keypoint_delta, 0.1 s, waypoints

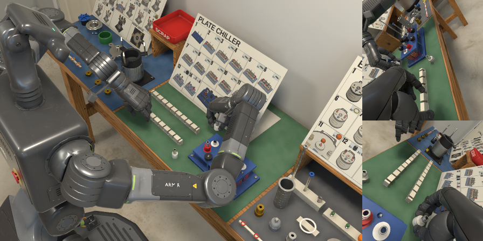R 124 1030 900, 1 100 0, -68 1 74, 12, tips 15 32 124, 24 60 126, 7 58 125, -10 40 59, -21 40 53. L -139 1013 926, 10 98 16, -87 1 49, 23, tips 15 -20 125, 15 -74 126, 6 -43 74, -10 -40 66, -21 -39 60. Base. Camera 1103, 0 75 67, 100 0 0

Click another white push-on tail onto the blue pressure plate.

R499485481487500510506499495t501512496i498492497m499494498r500500500l500500499 L500500499496500504504500499t500500500i500500500m500500500r500500500l500500500 B500500500
